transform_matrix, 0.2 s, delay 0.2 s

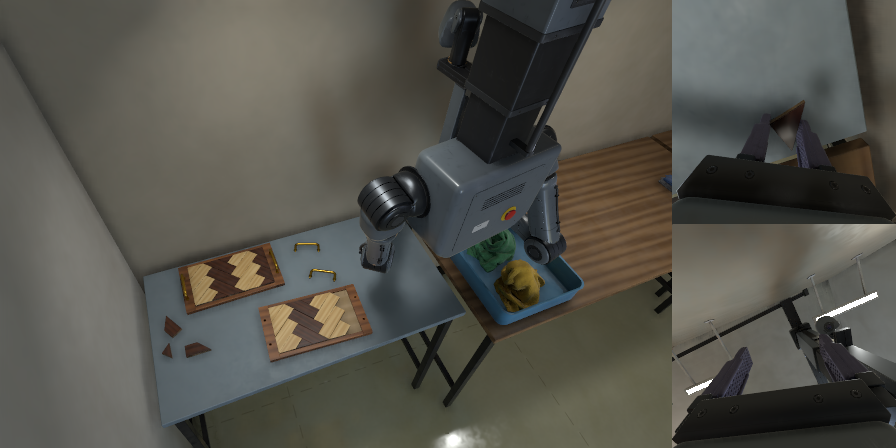R 267 -229 557, 17 13 98, -8 99 -12, 94. L 348 -91 29, 0 0 -100, 75 -67 0, 38. Camera -490 714 1305, 56 -35 -75, -50 -87 4
right matrix: 0.983 -0.081 0.167 0.267 0.059 0.989 0.135 -0.229 -0.177 -0.123 0.977 0.557; gripper: 0.094
left matrix: 0.667 0.745 0.002 0.348 0.745 -0.667 -0.001 -0.091 0.001 0.002 -1.000 0.029; gripper: 0.038

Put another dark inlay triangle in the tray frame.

right matrix: 0.982 -0.083 0.167 0.267 0.060 0.989 0.135 -0.229 -0.176 -0.122 0.977 0.557
left matrix: 0.564 0.826 0.004 0.345 0.826 -0.564 -0.002 -0.082 0.000 0.004 -1.000 0.053; gripper: 0.033
